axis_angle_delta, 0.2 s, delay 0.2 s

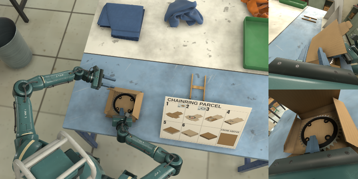R 482 16 17, 75 42 -51, 38 -91 -18, 0. L 581 101 135, 26 -84 -47, -96 -29 -1, 33. Base. Camera 87 -315 1455, 35 20 -92, 39 -92 -5

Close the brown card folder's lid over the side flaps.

right position: 0.0 -0.5 0.6; rotation: -0.22 0.93 -0.29 1.3; gripper: 0.0
left position: -0.8 -0.9 -1.8; rotation: -0.79 0.61 -0.11 0.7; gripper: 6.4
